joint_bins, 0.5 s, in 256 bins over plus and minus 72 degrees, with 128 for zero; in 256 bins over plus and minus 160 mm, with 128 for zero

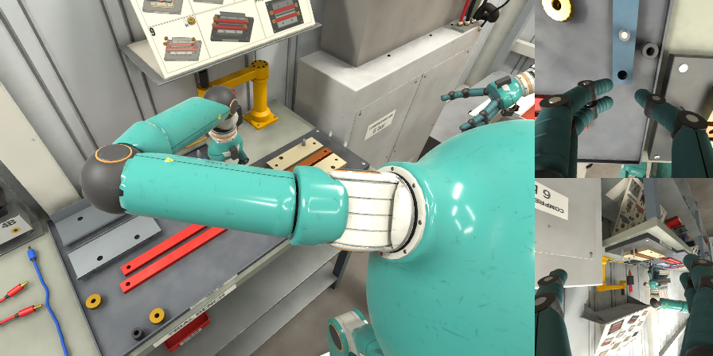R joints 13 58 27 119 110 -80 -138, 398 -284 151, 26 79 -56, -95 31 0, 126, tips 0 -75 146, 12 74 147, -12 74 147. L joints 70 94 -56 118 -89 78 -25, 419 362 62, -1 0 -100, 37 -93 0, 24, tips 0 21 146, 12 -20 146, -12 -20 147. Torso joints 416. Base. Camera -146 431 683, 64 -20 -74, -29 -96 0

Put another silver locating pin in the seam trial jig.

128 128 128 128 128 128 128 255 128 128 128 128 128 128 128 128 128 127 127 127 126 127 126 126 48 128 128 128 128 128 128 128 128 128 128 128 128 128
